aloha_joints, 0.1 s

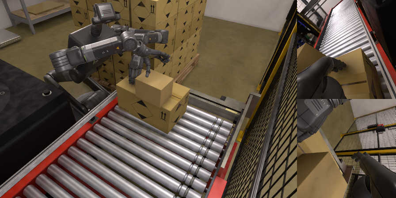R joints 150 37 -104 86 120 -54 -53, 659 -106 951, 57 -5 -82, 4 100 -3, 96, tips 15 -36 107, 21 130 107, 4 130 109, -12 130 104, -31 124 84. L joints 114 23 -70 112 86 -72 18, 473 -58 811, 1 -2 -100, -31 95 -2, 96, tips 16 9 122, 21 -106 124, 4 -106 125, -13 -107 122, -28 -104 102. Torso joints 55. Camera 1090 -884 1548, -39 63 -66, 84 54 1
[1.994, 0.408, -1.225, 1.953, 1.509, -1.255, 0.311, 1.00, 0.016, 0.009, 0.122, 0.021, -0.106, 0.124, 0.004, -0.106, 0.125, -0.013, -0.107, 0.122, -0.028, -0.104, 0.102, 2.623, 0.654, -1.810, 1.498, 2.093, -0.942, -0.921, 1.00, 0.015, -0.036, 0.107, 0.021, 0.130, 0.107, 0.004, 0.130, 0.109, -0.012, 0.130, 0.104, -0.031, 0.124, 0.084, 0.055]

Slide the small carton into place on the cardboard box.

[1.994, 0.401, -1.235, 1.946, 1.512, -1.266, 0.313, 1.00, 0.016, 0.008, 0.123, 0.021, -0.106, 0.124, 0.004, -0.105, 0.127, -0.013, -0.107, 0.122, -0.028, -0.104, 0.102, 2.623, 0.687, -1.804, 1.499, 2.102, -0.968, -0.950, 1.00, 0.016, -0.036, 0.107, 0.021, 0.129, 0.108, 0.004, 0.131, 0.108, -0.012, 0.131, 0.105, -0.031, 0.125, 0.084, 0.055]
